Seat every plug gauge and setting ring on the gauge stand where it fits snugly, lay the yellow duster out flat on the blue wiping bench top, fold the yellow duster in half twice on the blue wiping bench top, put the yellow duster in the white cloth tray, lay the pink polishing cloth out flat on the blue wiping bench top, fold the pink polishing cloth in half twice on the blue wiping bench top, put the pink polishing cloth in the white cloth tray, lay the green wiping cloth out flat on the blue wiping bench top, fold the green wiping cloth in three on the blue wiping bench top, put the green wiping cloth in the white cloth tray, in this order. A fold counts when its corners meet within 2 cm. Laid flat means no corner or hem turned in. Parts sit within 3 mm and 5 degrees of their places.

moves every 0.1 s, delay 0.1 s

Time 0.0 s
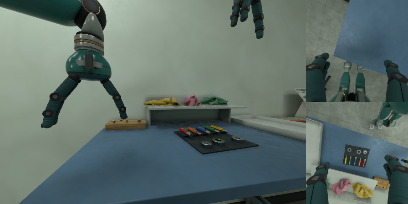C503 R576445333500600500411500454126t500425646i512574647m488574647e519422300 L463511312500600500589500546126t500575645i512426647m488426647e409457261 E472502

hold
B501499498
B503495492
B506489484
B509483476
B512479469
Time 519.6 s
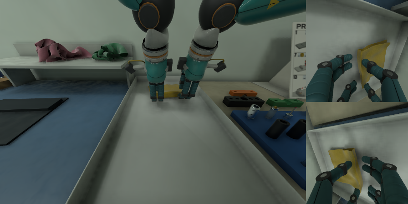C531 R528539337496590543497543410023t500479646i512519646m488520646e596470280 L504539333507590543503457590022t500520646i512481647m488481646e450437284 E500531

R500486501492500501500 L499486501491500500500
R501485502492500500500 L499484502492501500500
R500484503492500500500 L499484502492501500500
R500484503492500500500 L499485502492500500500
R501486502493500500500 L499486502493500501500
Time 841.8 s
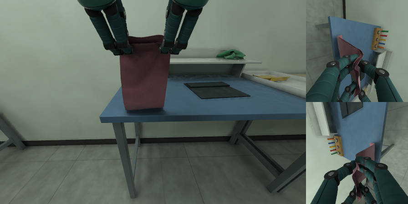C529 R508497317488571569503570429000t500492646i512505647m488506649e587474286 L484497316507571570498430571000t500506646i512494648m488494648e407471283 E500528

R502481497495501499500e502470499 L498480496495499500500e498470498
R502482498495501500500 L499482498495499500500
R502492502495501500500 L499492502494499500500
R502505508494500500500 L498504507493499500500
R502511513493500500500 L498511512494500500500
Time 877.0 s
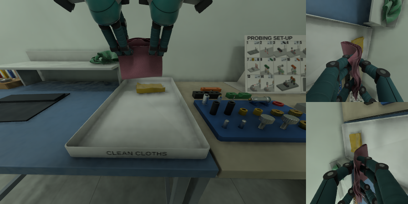C528 R502502332487570570503571430000t500490647i512508648m488507648e585472287 L482502332508570571498429571000t500509647i512493648m488492648e406479280 E500528

B503486501
B503487501
B502488500
B502490500
B502491500
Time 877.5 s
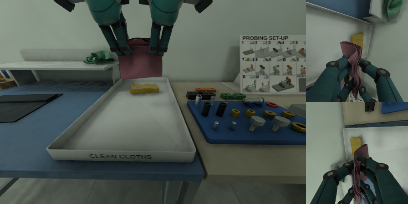C528 R504497328488570570502571430000t500490647i512508648m488507648e585466281 L483496327509570571498429571000t500509647i512493648m488492648e406474276 E500528

B501493500
B501494500
B501496501
hold
hold
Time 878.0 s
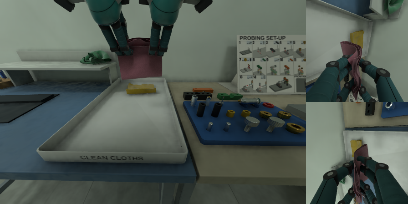C529 R501501332487570570503571430000t500490647i512508648m488507648e583471286 L481501332508570571498429571000t500509647i512493648m488492648e404478280 E500528

hold
hold
hold
hold
R500500501 L500500501
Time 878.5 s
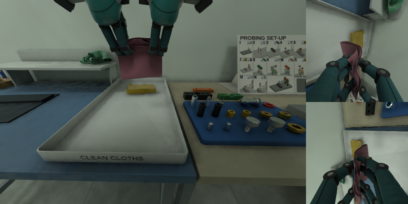C529 R501501332487570570503571430000t500490647i512508648m488507648e582471286 L481501332509570571498429571000t500509647i512493648m488492648e404478280 E500528

R501502504 L501502504
R503505507500501500500 L503504508500501500500
R505507510 L504506512
R506508513500502500500 L504507515500501500500
R506509515500502500500 L504509516500502500500
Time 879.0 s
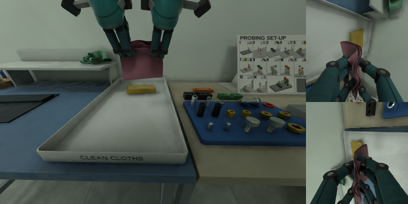C529 R502503335488570570502571430000t500490647i512508648m488507648e583472286 L482502335509570571499429571000t500509647i512493648m488492648e405479281 E500528

R505509515500502500500 L505510515500502500500
R505509515500502500500 L504510515
R505510515 L504509515500501500500
R503512515500501500500 L503510515
R502512514 L502511514500501500500
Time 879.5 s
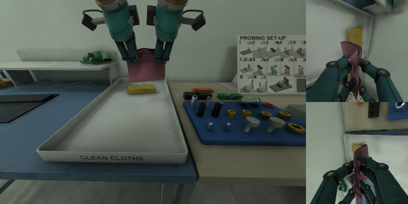C529 R505508343491570571499571429000t500490647i512508648m488507648e583474285 L484507343511571570501429571000t500509647i512493648m488492648e408481282 E500528

R501514513 L501513514
R500515513 L500514513
R499515513 L498515513
R500514512 L498514512
R500515511 L499515511
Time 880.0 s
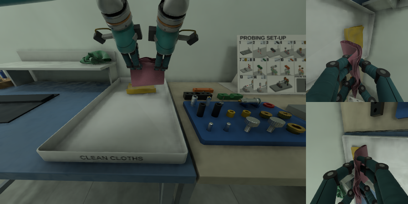C529 R505515351491570571499571429000t500490647i512508648m488507648e581478286 L485514351511571570501430571000t500509647i512493648m488492648e410484282 E500528

R500516510 L500517510
R501517507 L500518507
R501518504 L500518504
R501518500 L500519500
R500518497 L500519497
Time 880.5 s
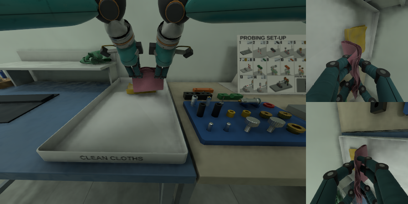C529 R506525355491570571499571429000t500490647i512508648m488507648e580484285 L485525355512571570502430571000t500509647i512493648m488492648e411490281 E500528

R500517493 L500517492
R500515489 L500515488
R500511486 L500512486
R500510485 L499511486
R500510485 L499510486
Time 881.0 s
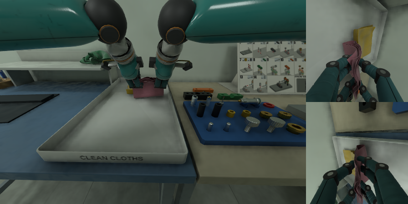C529 R506532351491570571499571430000t500490647i512508648m488507648e581488284 L485532351512570570501429571000t500509647i512493648m488492648e410494280 E500528

R500511485499500501500 L500510485
R500511484 L500511484
R499510484499500500500 L499510484
R499510484 L499510483499500500500
R500510485499500500500 L500509484498500500500
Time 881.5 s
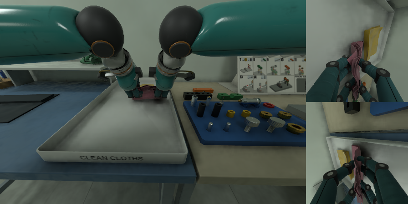C529 R505539342491571570499570429000t500490647i512508648m488507648e583492282 L485538342512571570501429571000t500509647i512493648m488492648e407498276 E500528

R501511484498500500500 L501510484498500500500
R501510483 L501510484498500500500
R500508486499500500500 L500508487
R499505491499500500500 L499506491499500500500
R499503495
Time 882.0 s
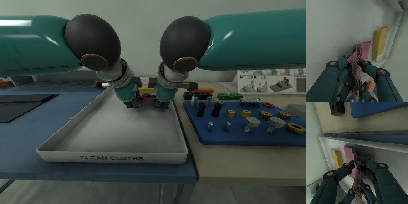C529 R505543334490572569499569427000t500490647i512508648m488507648e584495281 L485543334512572568501431573000t500509647i512493648m488492648e406501275 E500528

R500501498
L500500500
hold
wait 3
R500499500
hold
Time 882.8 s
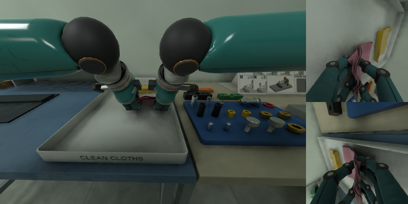C529 R505544333490573568499568427000t500490647i512508648m488507648e584495281 L485544333512573568501432573000t500509647i512493648m488492648e405501275 E500528

hold
hold
R500502499 L500501498
R500503497 L500503497
R500503497
hold
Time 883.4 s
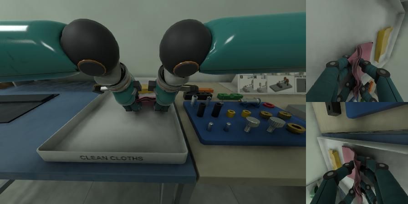C529 R505545332490573568499568427000t500490647i512508648m488507648e584496280 L485544332512573568501432573000t500509647i512493648m488492648e405502274 E500528

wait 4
L499499500
hold
hold
hold
Rt500515493i500488494m500488494 Lt500485493i500512494m500512494
Rt500504496i500498497m500498497 Lt500496496i500502497m500502497
Rt500493498i500508498m500509498 Lt500508498i500491498m500492498
Rt500489499i500512499m500512498 Lt500512499i500488499m500489499
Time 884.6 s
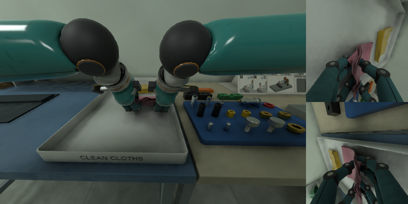C529 R505545332490573568499568427001t500490646i512508647m488508647e584496280 L484544332512573568501432573000t500509646i512492647m488491647e405501274 E500528

Rt500487500i500513500m500514499 Lt500513500i500487500m500488500
Rt500493500i500507500m500508500 Lt500507500i500492500m500493500
Rt500498500 Li500497500
hold
Rm500500501
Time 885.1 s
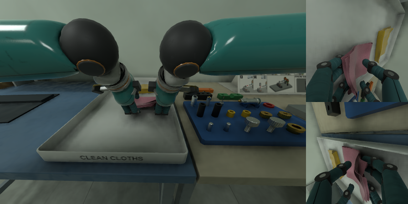C529 R505545332490573568499568427025t500479645i512520646m488521646e584496280 L484544332512573568501432573024t500521645i512480646m488480646e405501274 E500528

hold
R500500498m500499500 L500500498
R500501494 L500501495
R500501489 L500501490
R500501485 L499500486
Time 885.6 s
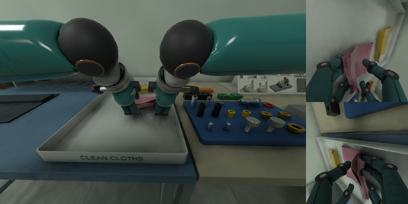C529 R505545331490573568499568427024t500479645i512520646m488520647e585496280 L484544331512573568501432573024t500521645i512480647m488480646e405502274 E500528

R499500483499500500500 L499498484499500500500
R499499483 L500498483
R499496484498500500500 L500497484499500500500
R500493484 L499495485498500500500e498502498
R500490486498500500500 L499491487498500500500
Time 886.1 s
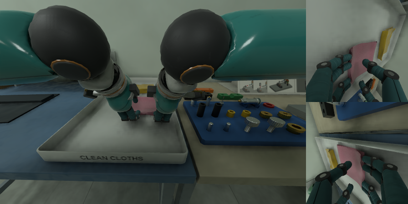C529 R505544322490574567499567426024t500479645i512520646m488520646e585497280 L484544323512574567501433574024t500521645i512480647m488480646e403503273 E500528

R500489489497500500500 L500488489497500500500
R500486493497501500500 L500486492
R501485495497500500500 L499485495498500500500
R502484495 L498485496497500500500
R501483496498500500500 L498484497
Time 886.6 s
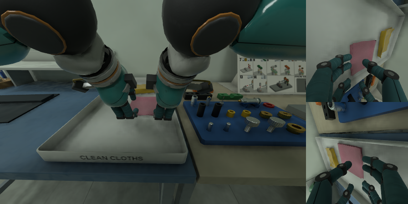C529 R505537317490577563498563423024t500479645i512520646m488520646e586493281 L484536317512577563501436577024t500521645i512480647m488480646e402499274 E500528

R500483498 L500483498498500500500
R500483499498500500500 L500483498497500500500
R501483499497500500500 L500483498
R501484498 L499483498498500501500
R501486498498500499500 L498485498498500501500
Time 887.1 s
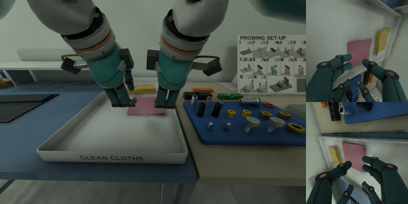C529 R506528315490579560498560420024t500479645i512520646m488520646e586488282 L483527316512579560501440580024t500521645i512480647m488480646e403494276 E500528

R501487499 L499488499498500500500
R501491500499500500500 L499493500
hold
hold
hold
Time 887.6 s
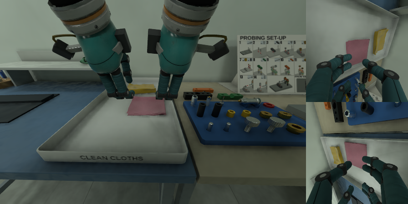C529 R506523315490580559499559419024t500479645i512520646m488520646e586485283 L483523316512580558502441581024t500521645i512480647m488480646e403491277 E500528

hold
B500502500
B500503500
B500505500
B501507500
B501508500
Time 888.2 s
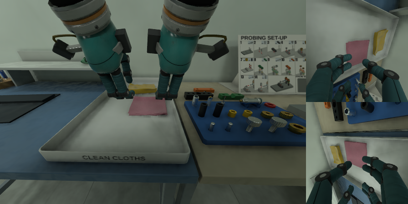C529 R506523315490580559499559419024t500479645i512520646m488520646e586485283 L482523316512580558502441581024t500521645i512480647m488480646e403491277 E500528

R499500500 B501510500
B501512500
B501513499
B501514499
B501516500
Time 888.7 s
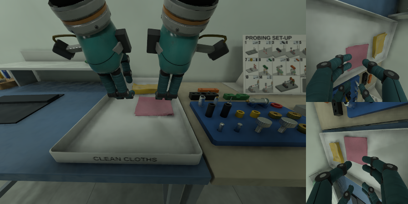C529 R507523314490580559499559419024t500479645i512520646m488520646e587485283 L484523315512580558501441581024t500521645i512480647m488480646e405491276 E500528

B501518500
B501519500
B502521500
B502522500
B502523499
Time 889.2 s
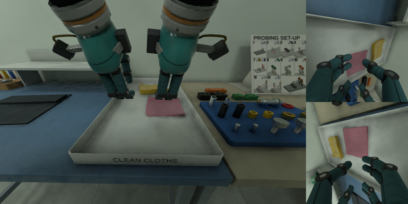C529 R505524313490580559498559419024t500479645i512520646m488520646e586487281 L482524313512580558502441581024t500521645i512480647m488480646e404493275 E500528

B502525499
B502527499
B502528500
B502528500
B502530499
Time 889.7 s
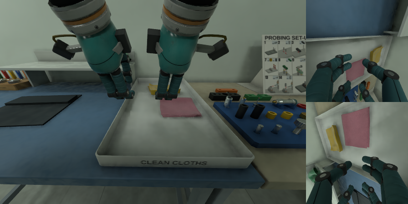C529 R505524313491580559498559419024t500479645i512520646m488520646e586486280 L482523314512580558502441581024t500521645i512480647m488480646e404492276 E500528

B502531499
B502532500
B503533500
B503534499
B503535499
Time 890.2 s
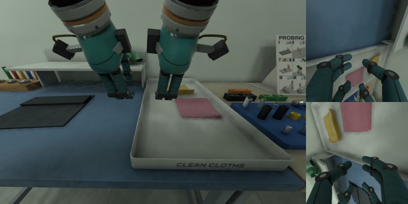C529 R500522314490580559499559419024t500479645i512520646m488520646e581484283 L477522315511580558501441581024t500521645i512480647m488480646e399490276 E500528

B502536499
B503537499
B503537499
B503538500
B503539500
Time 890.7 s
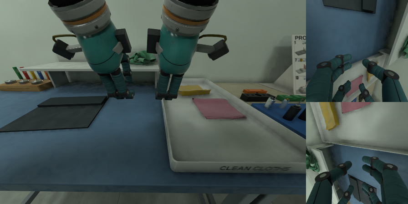C529 R502524313490580559499559419024t500479645i512520646m488520646e584486281 L479524314512580558501441581024t500521645i512480647m488480646e402492275 E500528

B503540499
B503540499
B503540499
B503541499
B503541499
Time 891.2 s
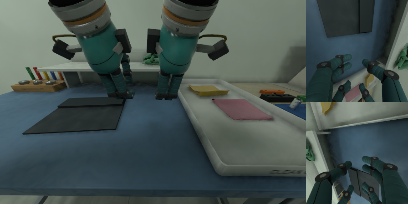C528 R502522309491580559498559419024t500479645i512520646m488520646e583484277 L478522310512580558502441581024t500521645i512480647m488480646e401490272 E500528

B503541500
B503542500
B503541499
B503541499
B503541499
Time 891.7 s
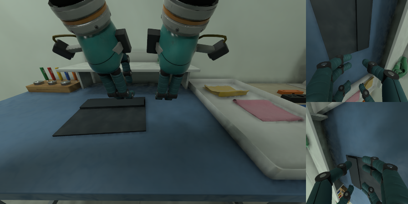C529 R501524313490580559499559419024t500479645i512520646m488520646e581486281 L478524314512580558502441581024t500521645i512480647m488480646e398492275 E500528

B503542499
B503542499
B503541500
B503540500
B503540499
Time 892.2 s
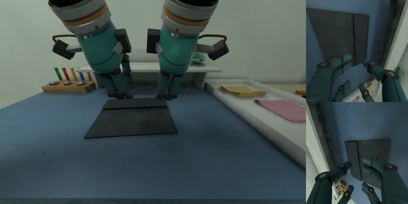C529 R501522313490580559499559419024t500479645i512520646m488520646e581484281 L478522313511580558501441581024t500521645i512480647m488480646e399490275 E500528

B503540499
B503540499
B503539499
B503538499
B503537500
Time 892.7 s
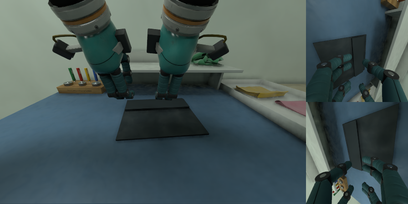C529 R506528316491580559498559419024t500479645i512520646m488520646e588490283 L483527317512580558502441581024t500521645i512480647m488480646e405496278 E500528

B503536500
B503535499
B503535499
B502534499
B502533499
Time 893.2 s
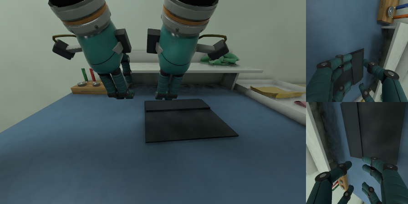C529 R507523313490580559499559419024t500479645i512520646m488520646e589485282 L484523314512580558501441581024t500521645i512480647m488480646e406491275 E500528

B502532500
B502531500
B502530499
B503528499
B503527500
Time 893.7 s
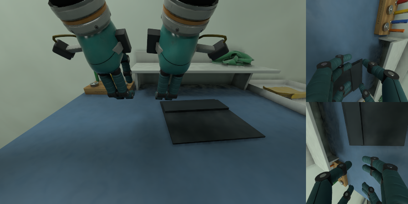C528 R506520312490580559499559419024t500479645i512520646m488520646e587482281 L483520313512580558501441581024t500521645i512480647m488480646e405489274 E500528

B502526500
B501524499
B501523499
B502522500
B502520500
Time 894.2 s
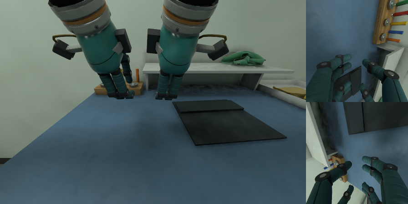C529 R505522314491580559499559419024t500479645i512520646m488520646e586484283 L482521315512580558502441581024t500521645i512480647m488480646e404490277 E500528

B502518500
B501517500
B501516500
B501514499
B501513499
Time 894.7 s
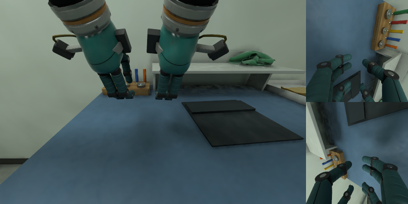C528 R505524310491580559498559419024t500479645i512520646m488520646e585486279 L482523311512580558502441581024t500521645i512480647m488480646e403492273 E500528

B501511500
B501509500
B500507500
B500506500
B500504500
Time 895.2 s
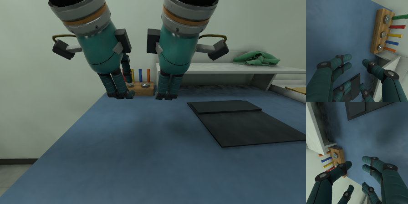C529 R505522314490580559499559419024t500479645i512520646m488520646e585484282 L482522315512580558501441581024t500521645i512480647m488480646e403490276 E500528

B500503500
hold
hold
hold
R505498501500501500500t500494500i500506500m500506500 L499499500500500499500t500503500i500497500m500497500
R510496502500502500500t500491500i500509500m500509500 L496498500499500497500
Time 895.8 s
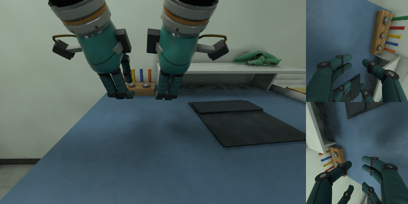C529 R507520314490580559499559419024t500479645i512520646m488520646e587482283 L484520315512580558501441581024t500521645i512480647m488480646e404488277 E500528

R519492504500503500500 L493496500498500494500
R528488506500504500500 L491493500497500492500i500499500
R537486507500506501500 L489491499497500490500
R544485507500508501500 L487489499496499488500
R546484508499508501500 L485490499496499487500
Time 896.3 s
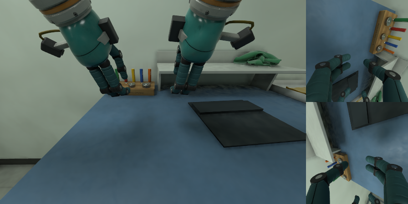C529 R522514317495580559491559420042t500470645i512529646m488529647e601477277 L480517315523581555493445583030t500524645i512477647m488477646e394488270 E500528

R545482510499508500500 L485490499496500487500
R545482509500508500500 L484490499496500487500
R544482508500508500500 L485490499496500487500
R545482509500508501500 L485490499496500486500
R545482511500508501500 L485490500496500487500
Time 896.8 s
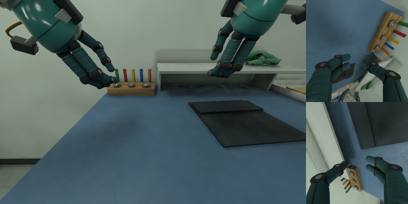C529 R544506321502581559480558421042t500470645i512529646m488529647e615471268 L473511314540577549481454587030t500524645i512477647m488477646e383487260 E500528

R545484513500508500500 L486490501496499487500
R546487515500508500500 L487490501496499487500
R545491517500507500500 L488491500496500488500
R544494520500507500500 L489491500497500489500
R544497522500507501500 L489491500497500489500
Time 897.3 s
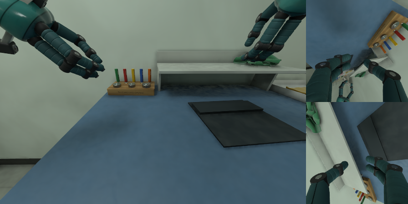C529 R569498329509581558469558425042t500470645i512529646m488529647e626464256 L466506314557569544471467590030t500524645i512477647m488477646e373486248 E500528

R544498523500506501500 L488491500497500490500
R544498524500506500500 L488491499497499490500
R544498525500506500500 L488492499497499489500
R543498525500506500500 L488492499496500489500
R543498524500507500500 L488492499496500490500
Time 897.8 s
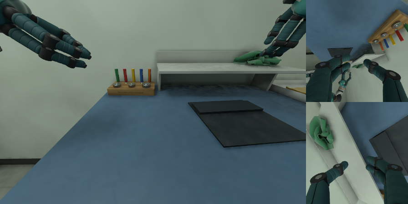C529 R593497341515581556459557429042t500470645i512529646m488529647e629462250 L460501314569559541465478591030t500524645i512477647m488477646e369487239 E500528

R544497524501507500500 L489492498497500490500
R546496524501506500500 L489493499497500489500
R546496523500506500500 L489493500497500489500
R544496522500506500500 L489493500497500490500
R537498520500506500500 L491493500497500491500
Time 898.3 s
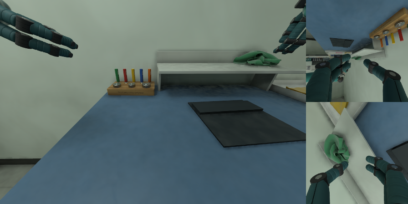C529 R620495355521582553450556434042t500470645i512529646m488529646e627463255 L454496313581545538461493592030t500524645i512477647m488477646e367492231 E500528

R530498517501505500500 L493494500497500493500
R521500512501503500500 L495497500498500495500
R513500507 L496498500499500497500
R506500503500501499500
hold
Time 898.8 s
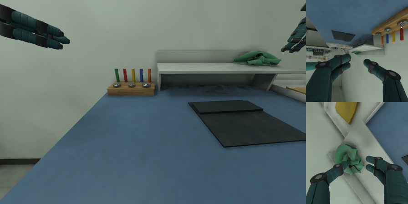C529 R632495362524582552446556437042t500470645i512529646m488529646e624463259 L451493313585539536461500592030t500524645i512477647m488477646e368495229 E500528

hold
hold
R502503501501501503500m500499500
R504505502501502505500t500504500i500497500m500497500
R507507504502503508500t500502500
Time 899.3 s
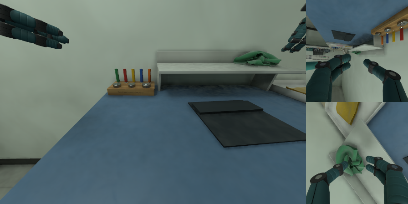C529 R633495362523582553444555439042t500470645i512529646m488529646e623464259 L450493313585538536461500592030t500524645i512477647m488477646e368495229 E500528

R509507505503503511500t500503500i500498500
R510508507503504512500t500507499i500494499m500494499
R510508508503504512500t500501500i500499500m500499500
R509509508503503511500t500505499i500495499m500495499
R508510506502503509500t500498501i500501501m500501501
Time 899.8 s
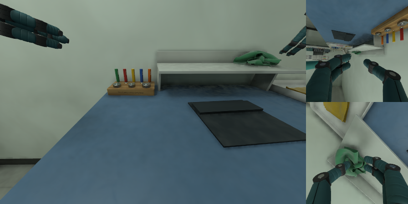C529 R638499366510583555430545445031t500476645i512524646m488524646e621467262 L450493313585538536461500592030t500524645i512477647m488477646e368495230 E500528

R506511507502502506500
R503512508501501503500
R501513508m500501500
R500512508
R500511507500500500500
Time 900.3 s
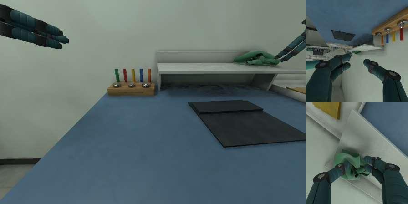C529 R640505370504582557425540448033t500474646i512525647m488524647e618469265 L450493313585539536461500592030t500524645i512477647m488477646e368495229 E500528

R500509506
hold
hold
R500500500
hold
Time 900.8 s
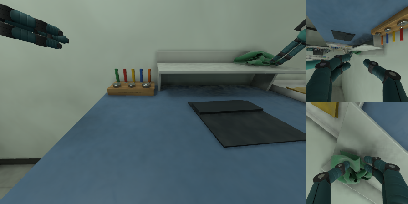C529 R640509372504582557425540448033t500474646i512525647m488525647e615470268 L450493313585538536461500592030t500524645i512477647m488477646e368495229 E500528

hold
hold
R500501501t500505500i500495500m500495500
R501503501
R500504503t500505500i500495500m500495500
R500505504t500505500i500495500m500495500
